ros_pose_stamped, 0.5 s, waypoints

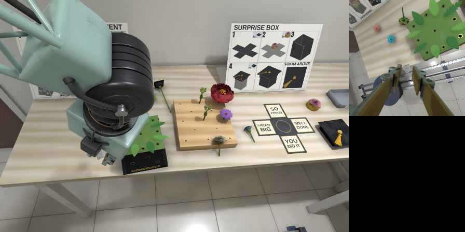R 773 -344 172, -11 34 -94, 25 -90 -35, 33. Base. Camera 693 -628 671, 50 34 -80, 63 -78 6
pose: {position: {x: 0.7734, y: -0.3436, z: 0.1722}, orientation: {x: -0.974, y: -0.136, z: 0.029, w: 0.176}}
gripper: {position: 0.0332}
base: {forward: 0.0000, left: 0.0000, turn_left: 0.000}

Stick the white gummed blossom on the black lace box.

pose: {position: {x: 0.8102, y: -0.4279, z: 0.1444}, orientation: {x: -0.920, y: 0.057, z: -0.057, w: 0.382}}
gripper: {position: 0.0208}
base: {forward: 0.0001, left: -0.0001, turn_left: 0.000}
